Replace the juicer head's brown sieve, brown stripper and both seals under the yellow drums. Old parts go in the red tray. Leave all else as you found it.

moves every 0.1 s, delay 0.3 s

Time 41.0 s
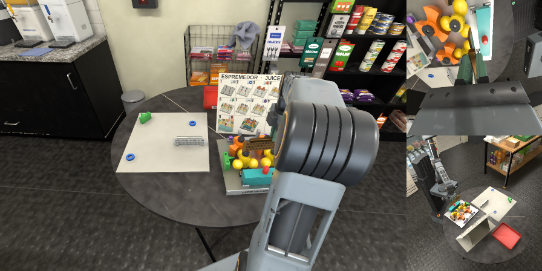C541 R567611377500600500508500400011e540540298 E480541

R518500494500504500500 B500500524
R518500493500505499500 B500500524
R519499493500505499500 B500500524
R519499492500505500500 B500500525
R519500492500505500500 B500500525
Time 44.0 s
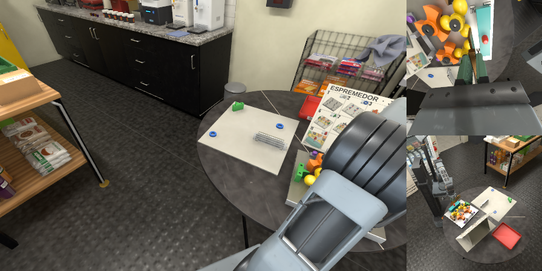C541 R625611342500600500453499411011e558543293 E480541

R513500483500505500500 B500500526
R513499483500505500500 B500500526
R513499482499505500500 B500500525
R513499482499505500500 B500500525
R512500482500505500500 B500500525
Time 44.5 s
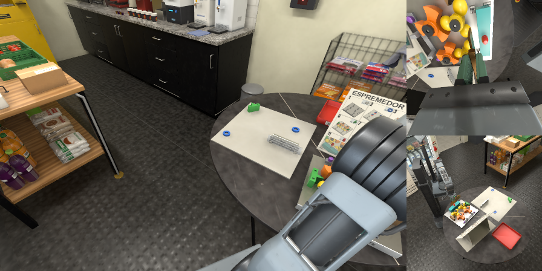C541 R633611333500600500445500417011e561544290 E480541

R512500482500505500500 B500500525
R511500482500505500500 B500500525
R511499482500505500500 B500500524
R510499482500505500500 B500500524
R510500482500505500500 B500500524
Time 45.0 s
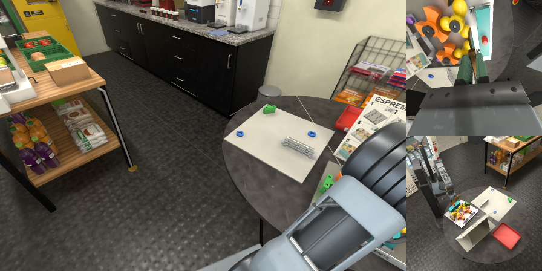C541 R640611324500600499437499422011e564544288 E480541

R509500482500505500500 B500500524
R509500482500505500500 B500500523
R509499482500505500500 B500500523
R509499482500505500500 B500500523
R508499483500504500500 B500500523
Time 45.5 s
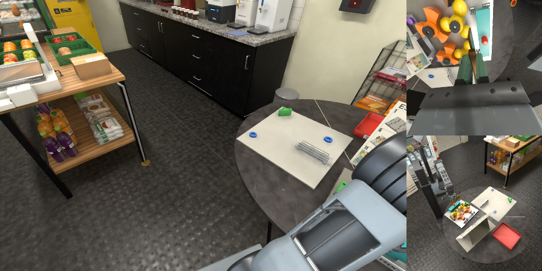C541 R645611314500600499430499428011e566545285 E480541

R507500482500504500500 B500500522
R507500482500505500500 B500500522
R507500482500505500500 B500500521
R506500483500504500500 B500500521
R506500483500504500500 B500500521
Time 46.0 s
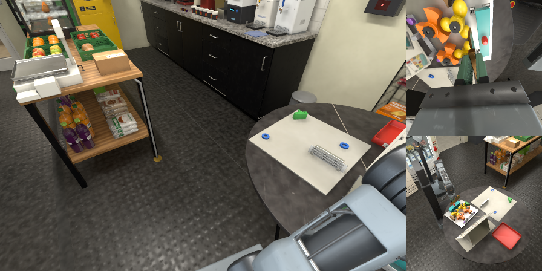C541 R649611304499600499425499434011e569546283 E480541

R505499483500504500500 B500500521
R505499483500505500500 B500500520
R505499484500504500500 B500500519
R505499484500504500500 B500500519
R504500484500504500500 B500500519
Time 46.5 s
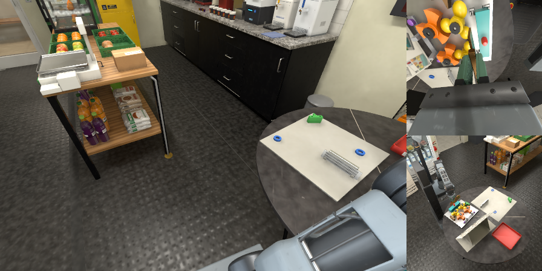C541 R653611295499600500420499441011e570546280 E480541

R503500484500504500500 B500500518
R503500485500504500500 B500500518
R503499485500504500500 B500500517
R503499485500503500500 B500500517
R503500485500503500500 B500500516
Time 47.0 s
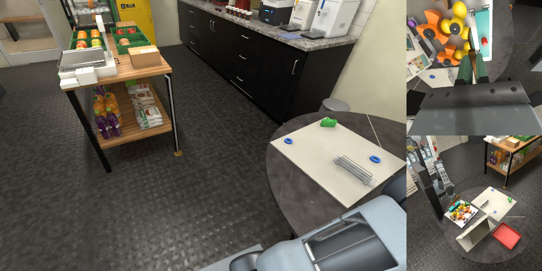C541 R655611286500600500415499447011e572547277 E480541

R503500486500504500500 B500500516
R502500487500504500500 B500500516
R502499487500503500500 B500500515
R502499487500503500500 B500500514
R502499487500503500500 B500500514
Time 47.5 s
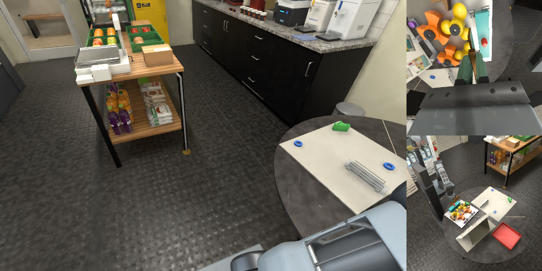C541 R657611278500600500412499453011e573547275 E480541

R501500487500503500500 B500500514
R501500489500502500500 B500500513
R501500489500503500500 B500500512
R501499488500503500500 B500500512
R501499489500502500500 B500500511
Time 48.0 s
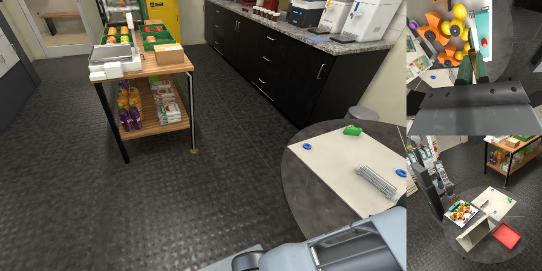C541 R658611272499600500409499458011e573548272 E480541

R500500490500502500500 B500500511
R500500491500502500500 B500500510
R500500491500502500500 B500500510
R501499491500502500500 B500500509
R500500492500502500500 B500500508
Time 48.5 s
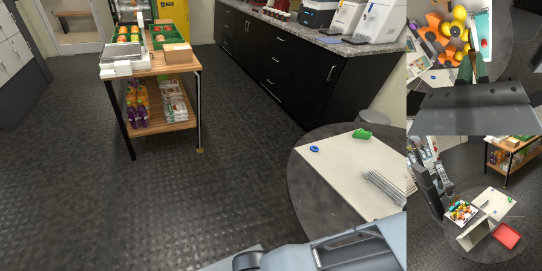C541 R658611266500600500407499462011e574548270 E480541

R500500493500502500500 B500500508
R500499493500502500500 B500500507
R500499493500502500500 B500500507
R500499493500502500500 B500500506
R500500495 B500500506
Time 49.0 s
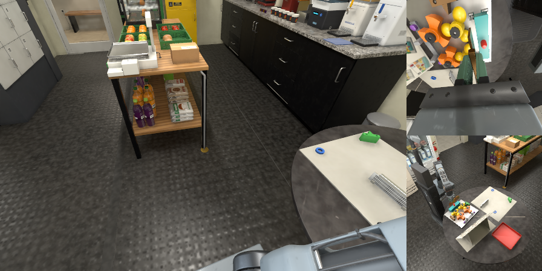C541 R658611261500600500406500465011e574548269 E480541

R500500495500501500500 B500500505
R500499495500501500500 B500500504
R500499495500501500500 B500500504
R500499496500501500500 B500500503
B500500503
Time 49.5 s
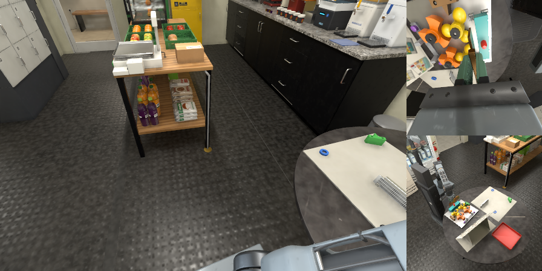C541 R658611258500600499405499468011e574549268 E480541

R500500498
R500500498500501500500 B500500501
R499500497
R499499498
R500499498
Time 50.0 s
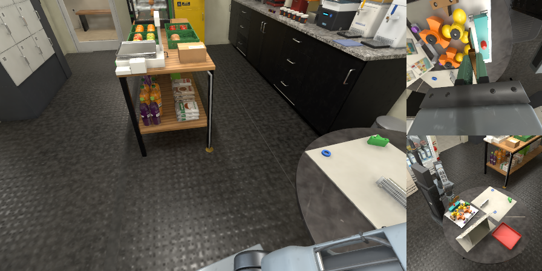C541 R658611256500600499405499469011e575549267 E480541

hold
hold
hold
B501500499
B504500498
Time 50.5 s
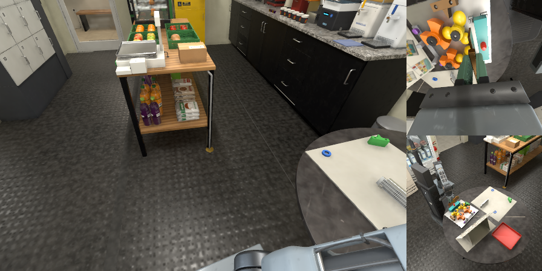C541 R658611255500600499405499470011e575549267 E480541

B508500495
B514500491
B519500487
B524500484
B528499481
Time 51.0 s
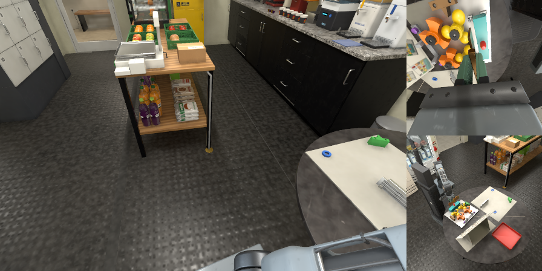C541 R658611255500600499405499470011e575549266 E480541

B533499478
B537499476
R500499500 B542499475
B546499471
B550498468
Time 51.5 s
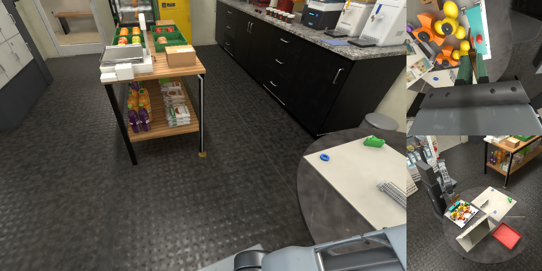C541 R658611255500600499405499470011e575549266 E480541

B554498465
B557498463
B560498463
R500500500 B563498459
B567497458
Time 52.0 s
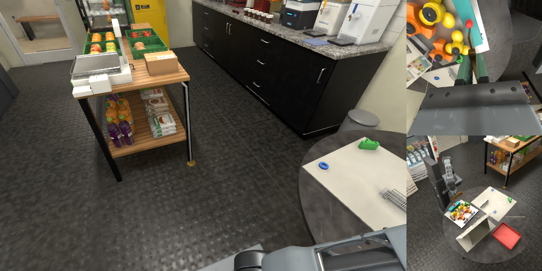C541 R658611255500600499405499470011e576549265 E480541

B569497456
B571497455
B573497455
B574497452
B575496452
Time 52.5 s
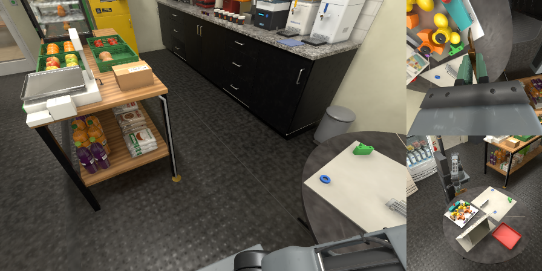C541 R658611255500600499405499470011e576549264 E480541

B576496451
B578496452
B578496452
B577496451
B576496452
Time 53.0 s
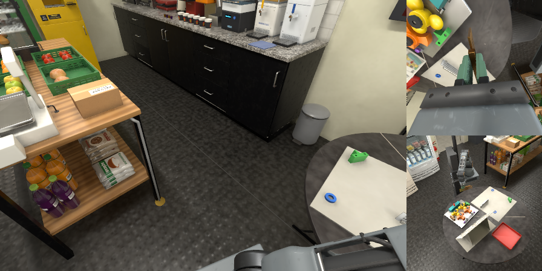C541 R658611255500600499405499470011e576549264 E480541

B576496453
B576497453
B574497454
B572497454
B570497454
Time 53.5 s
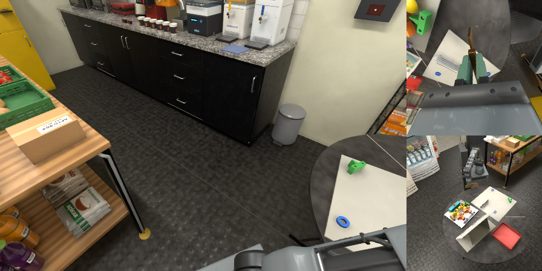C541 R658611255500600499405499470011e576549264 E480541

B568497457
B566497458
B563497460
B560497463
B556498466
